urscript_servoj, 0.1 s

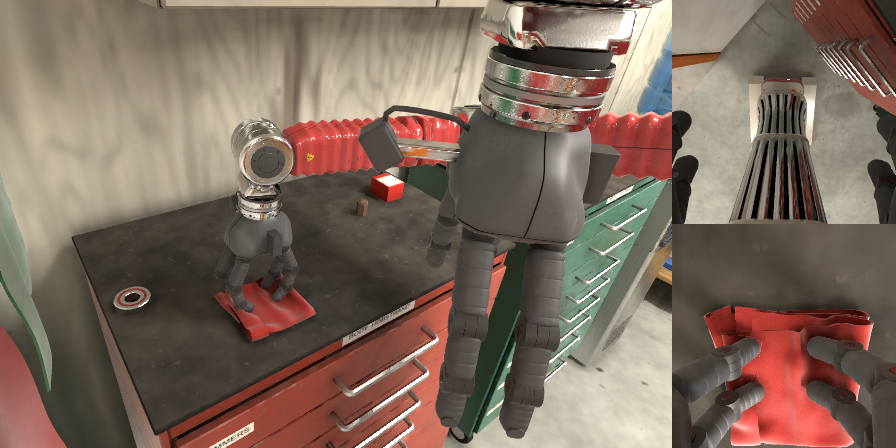R joints 74 32 -73 63 -105 87 -16, 638 -268 18, 4 4 -100, -71 -70 -5, 33, tips 19 -25 146, 18 25 146, -18 25 146, -18 -23 147. L joints 132 14 -111 102 -51 75 -15, 399 -5 266, 0 0 -100, 0 -100 0, 126, tips 18 74 147, 18 -74 147, -18 -74 147, -18 74 147. Torso joints 566. Camera 477 235 479, 8 -84 -53, -99 -14 7
servoj([1.2920, 0.5643, -1.2802, 1.0985, -1.8352, 1.5236, -0.2772]) # right
rq_move(188) # right
set_thumb([0.019, -0.025, 0.146]) # right
set_index([0.018, 0.025, 0.146]) # right
set_middle([-0.018, 0.025, 0.146]) # right
set_ring([-0.018, -0.023, 0.147]) # right
servoj([2.3070, 0.2403, -1.9425, 1.7798, -0.8965, 1.3115, -0.2582]) # left
rq_move(0) # left
set_thumb([0.018, 0.074, 0.147]) # left
set_index([0.018, -0.074, 0.147]) # left
set_middle([-0.018, -0.074, 0.147]) # left
set_ring([-0.018, 0.074, 0.147]) # left
set_torso([0.566])

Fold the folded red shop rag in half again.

servoj([1.2938, 0.5549, -1.2811, 1.0842, -1.8361, 1.5216, -0.2820]) # right
rq_move(169) # right
set_thumb([0.019, -0.027, 0.147]) # right
set_index([0.018, 0.033, 0.146]) # right
set_middle([-0.018, 0.033, 0.146]) # right
set_ring([-0.018, -0.027, 0.147]) # right
